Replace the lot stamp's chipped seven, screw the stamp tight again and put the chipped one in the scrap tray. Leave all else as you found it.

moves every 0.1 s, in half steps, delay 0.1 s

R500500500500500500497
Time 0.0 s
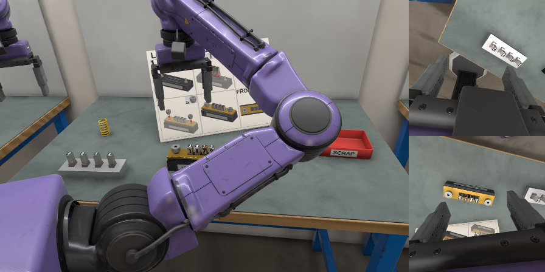C531 R487571405500600500403500474094e536557352 L382571427500600500597500526094e360532348

R503506503500496500500
R507514505500488500495
R515526511500478500500
R522534518500466500494
R528542521500460500500
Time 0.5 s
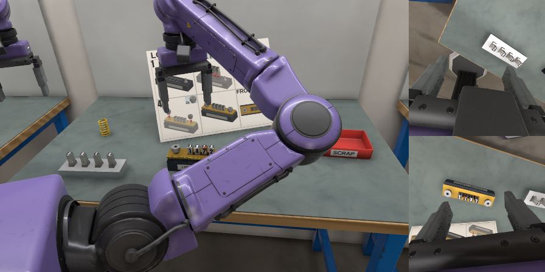C531 R488573406500600500406500467080e536559352 L382571427500600500597500526094e360532348

R532546523500456500495
R532548523500454500500
R533548525500454500495
R532546526500454500500
R533546527502454499494
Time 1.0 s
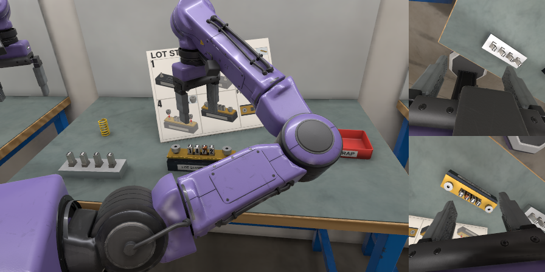C531 R494582411500600500420499439070e538568352 L383571427500600500597500526094e360532348

R533548527502454499500
R532548526502454499495
R533548525500454500500
R532548526500454500495
R533548525500454500500
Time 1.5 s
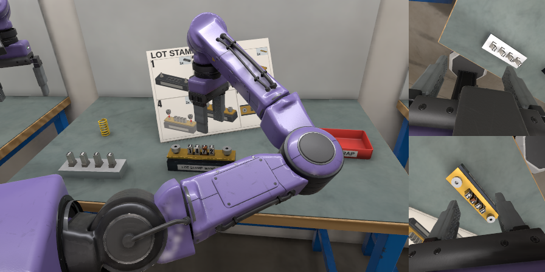C531 R501592416500600500444500417054e539574351 L383571427500600500597500526094e360532348

R533548525502452499494
R533548525502452499500
R535548523500454500500
R531544521500458500500
R524536517500466500500
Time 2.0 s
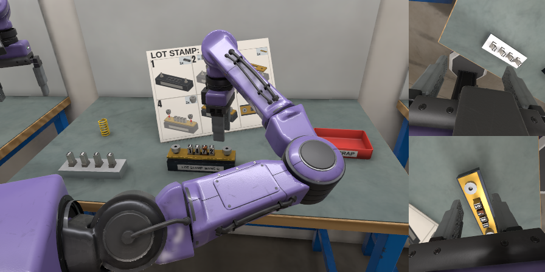C531 R507601421500600500470500404048e540577350 L383571427500600500597500526094e360532348

R515524511502478499500
R508512506502488499503
hold
R500500500501498502495
hold
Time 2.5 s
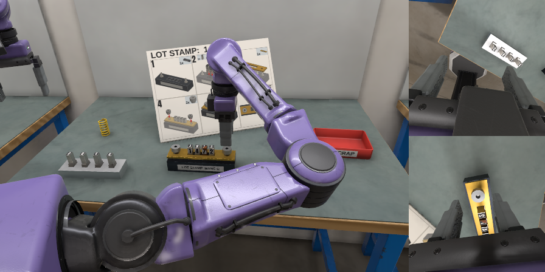C531 R511606423501600500486500401051e540578350 L383571427500600500597500526094e360532348

hold
R500498500500500500505
hold
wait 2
R499506498500504500500
R499514498500508500495
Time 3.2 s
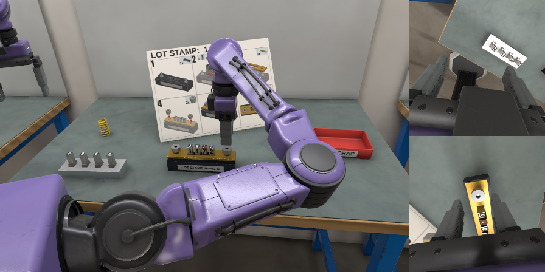C531 R511606423500600500486500401046e540578349 L383571427500600500597500526094e360532348

R499526498500512500500
R499534498500516500496
R499540498500518500500
R499540498500520500500
R499534498500516500500
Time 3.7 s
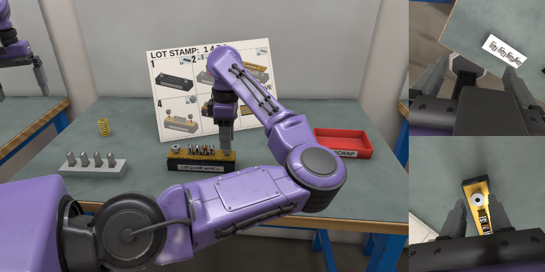C531 R511611423500600500478500402037e541580348 L383571427500600500597500526094e360532348

R499526498500512500500
R500516500500508500500
R500508500500504500503
hold
R500500500500500500496
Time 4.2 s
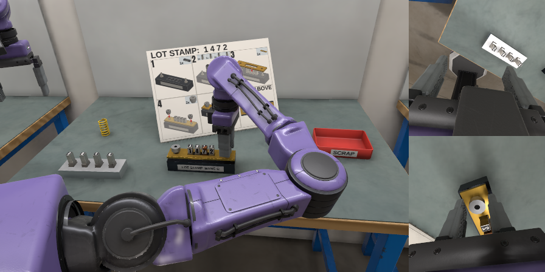C531 R510616423500600500470500405040e541582347 L383571427500600500597500526094e360532348

hold
hold
hold
hold
R499500498500500500494
R500502497500500500464
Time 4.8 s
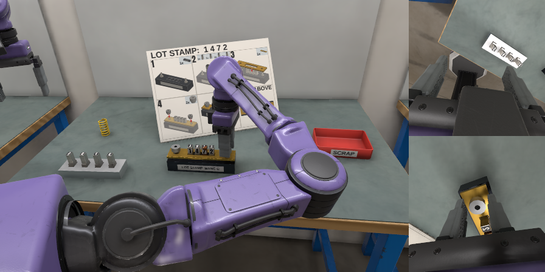C531 R510616423500600500470500405036e541582347 L383571427500600500597500526094e360532348

hold
hold
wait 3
R502504499500496500500
R502504499500492500500
R502504499500490500500
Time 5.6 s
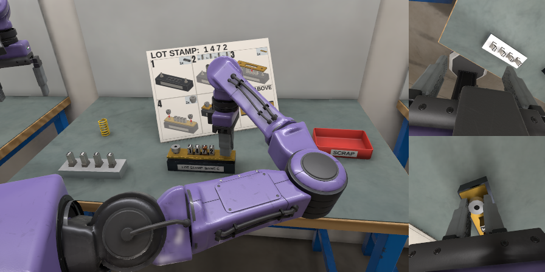C531 R510616423500600500471500404024e541582347 L382571427500600500597500526094e360532348

R502504499500488500500
R502504499500488500500
R502504499500486500500
R502504499500486500500
R502504499500486500500
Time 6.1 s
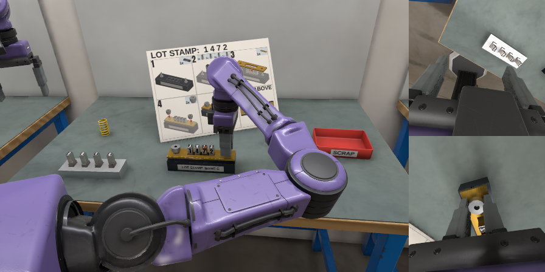C531 R510616423500600500478500402024e541582347 L382571427500600500597500526094e360532348

R502504499500488500500
R502504499500488500500
hold
hold
hold
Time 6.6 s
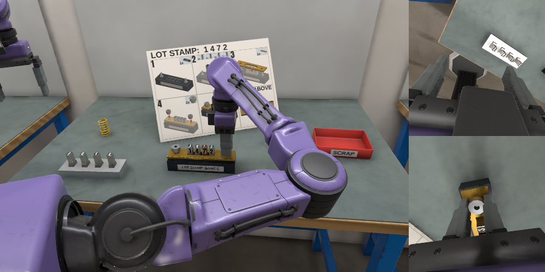C531 R510616423500600500486500401024e541582347 L382571427500600500597500526094e360532348

hold
R502504499500498500506
R502502499
R500502500
hold
R500500500
hold
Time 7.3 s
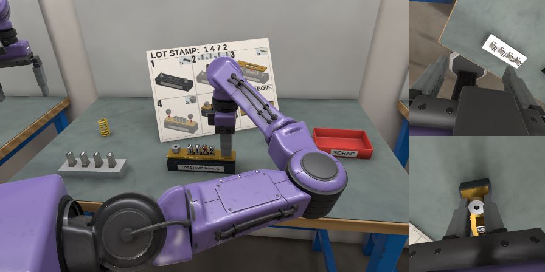C531 R510616423500600500487500401024e541582347 L382571427500600500597500526094e360532348

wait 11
R500500500500494500500
R500500500500480500500
R500500500500468500500
R500500500500462500500
R500500500500460500500
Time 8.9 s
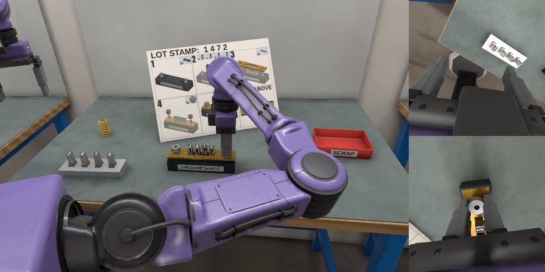C531 R510616423500600500495500400024e541582347 L382571427500600500597500526094e360532348

R500500500500460500500
R500500500500458500500
R500500500500458500500
R500500500500458500500
R500500500500460500500
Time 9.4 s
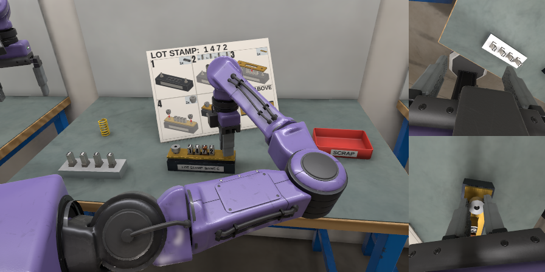C531 R510616423500600500520500402024e541582347 L383571427500600500597500526094e360532348

R500500500500460500500
R500500500500458500500
R500500500500458500500
R500500500500458500500
R500500500500460500500
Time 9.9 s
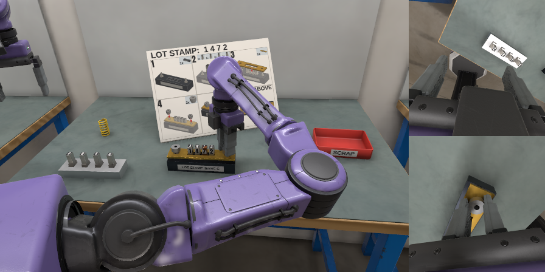C531 R510616423500600500550500414024e541582348 L383571427500600500597500526094e360532348

R500500500500460500500
R500500500500460500500
R500500500500458500500
R500500500500466500500
R500500500500478500500
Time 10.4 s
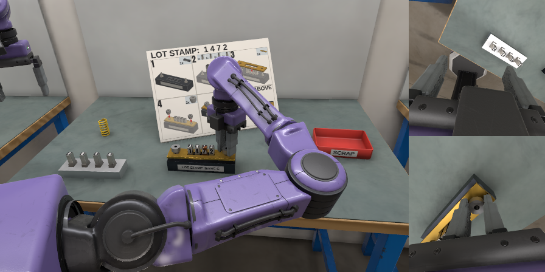C531 R510616423500600500573500431024e541582348 L383571427500600500597500526094e360532348

hold
hold
hold
hold
R500500500500484500500
R500500500500456500500
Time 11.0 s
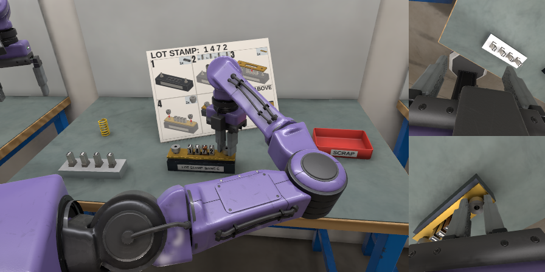C531 R510616423500600500579500439024e541582348 L382571427500600500597500526094e360532348

R500500500500430500500
R500500500500414500500
R500500500500408500500
R500500500500408500500
R500500500500408500500
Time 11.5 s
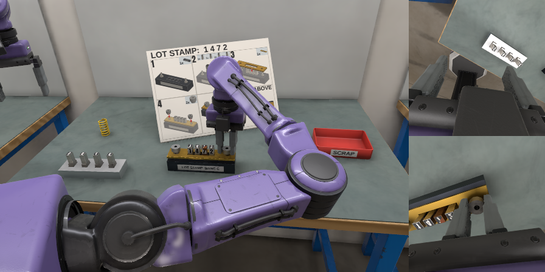C531 R510616423500600500598500478024e541582348 L383571427500600500597500526094e360532348

R500500500500408500500
R500500500500406500500
R500500500500406500500
R500500500500406500500
R500500500500408500500
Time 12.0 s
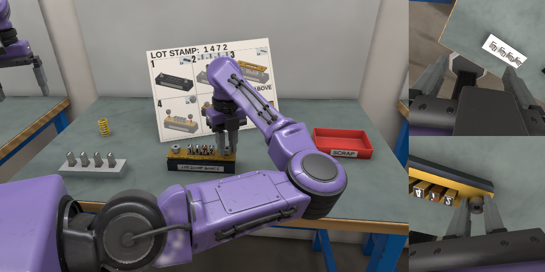C531 R510616423500600500591500542024e541583348 L383571427500600500597500526094e360532348

R500500500500422500500
R500500500500450500500
hold
hold
hold
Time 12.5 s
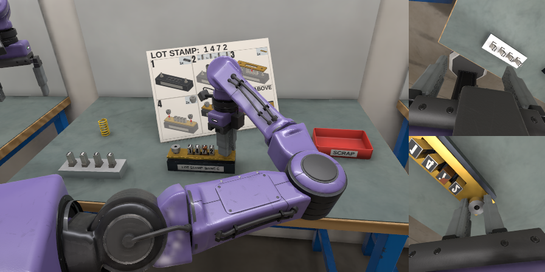C531 R510616423500600500562500579024e541583348 L382571427500600500597500526094e360532348

hold
hold
R500498500
hold
R500496500
hold
R500500500
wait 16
R500500500500500500515
R500500500500500500514
hold
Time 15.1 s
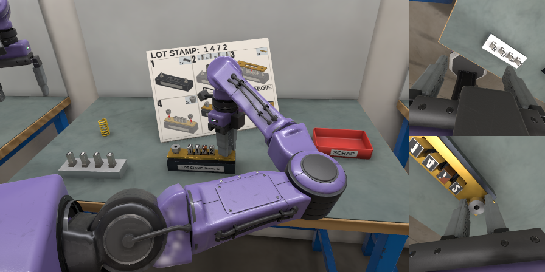C531 R510616423500600500561500579039e541583348 L382571427500600500597500526094e360532348

hold
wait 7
R500500500500512500500
R500500500500536500500
R500500500500560500500
R499498498500574500500
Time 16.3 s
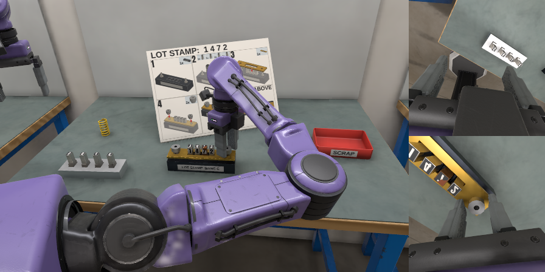C531 R510616423500600500569500572038e541583348 L383571427500600500597500526094e360532348

R499500498500580500500
R499500498500582500500
R498500501500582500500
R498498501500584500500
R500498500500582500500
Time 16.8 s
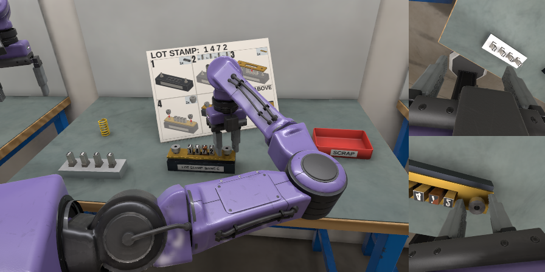C531 R510616423500600500597500525038e541583348 L383571427500600500597500526094e360532348

R500500500500582500500
R500500500500582500500
R500500500500584500500
R500500500500584500500
R499500498500582500500
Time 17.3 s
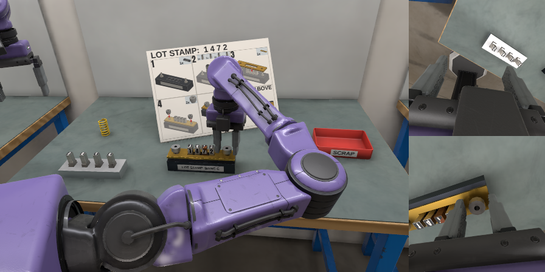C531 R510616423500600500594500467038e541582348 L383571427500600500597500526094e360532348

R499500498500582500500
R499498498500582500500
R500498500500582500500
R500500500500582500500
R500500500500582500500
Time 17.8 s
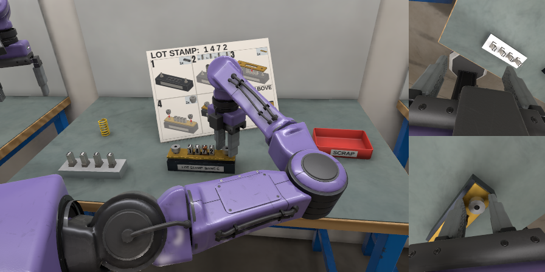C531 R510616423500600500561500421038e541582347 L383571427500600500597500526094e360532348

R500500500500582500500
R500500500500582500500
R499500498500584500500
R499500498500584500500
R499500498500584500500
